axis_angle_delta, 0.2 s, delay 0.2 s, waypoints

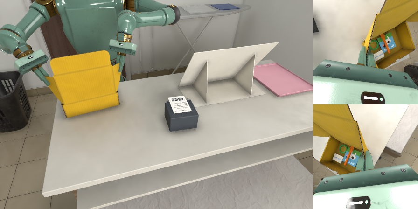R 660 -159 964, 39 50 -77, 73 -68 -7, 2. L 596 127 959, 40 -27 -87, -44 -90 8, 2. Base. Camera 1430 157 1400, -77 13 -62, 17 99 -1

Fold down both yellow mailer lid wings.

right position: -0.3 0.4 0.1; rotation: -0.11 -0.07 -0.99 5.0; gripper: 0.0
left position: -0.2 -0.5 0.0; rotation: 0.10 0.08 0.99 5.5; gripper: 0.0
base: 0.0 0.0 0.0
